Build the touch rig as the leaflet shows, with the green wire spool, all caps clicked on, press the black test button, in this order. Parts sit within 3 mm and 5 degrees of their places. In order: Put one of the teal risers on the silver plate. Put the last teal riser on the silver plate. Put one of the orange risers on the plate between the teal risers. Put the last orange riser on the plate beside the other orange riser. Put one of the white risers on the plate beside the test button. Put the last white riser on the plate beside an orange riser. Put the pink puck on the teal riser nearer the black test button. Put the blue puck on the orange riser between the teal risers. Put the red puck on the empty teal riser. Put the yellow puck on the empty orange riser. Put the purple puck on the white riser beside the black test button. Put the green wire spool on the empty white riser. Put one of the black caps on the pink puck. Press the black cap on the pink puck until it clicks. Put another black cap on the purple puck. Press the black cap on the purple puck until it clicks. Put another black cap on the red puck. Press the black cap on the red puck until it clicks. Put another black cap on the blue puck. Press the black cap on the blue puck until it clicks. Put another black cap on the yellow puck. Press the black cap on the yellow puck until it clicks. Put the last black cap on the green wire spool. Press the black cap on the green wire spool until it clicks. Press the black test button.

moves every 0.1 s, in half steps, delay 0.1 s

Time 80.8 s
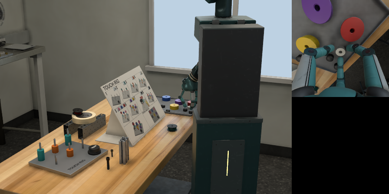C518 R556688788500600500592500462036t500473652i523513652m477513652e570645716

Rt500511500i489494500m510494500
Rt500506500i495497499m505497499
Rt500503497i493496495m506496495
Rt500508494i487492491m513493491
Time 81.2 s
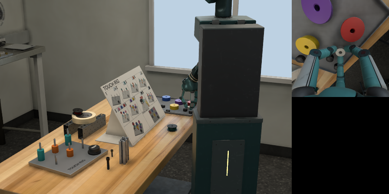C518 R556688788500600501592500462024t500480654i518510654m482510654e570645716

Rt500511493i483490489m516491490
Ri484491491m515491492
hold
hold
R500482500
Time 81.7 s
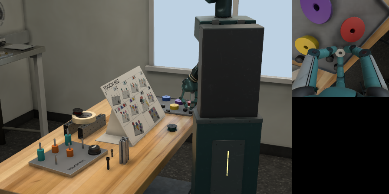C518 R556688788500600501592500462022t500481651i517510652m483510651e570645716

R494466497500498500500
R474452486500492500500
R451448475500488500500
R436448467499486499500
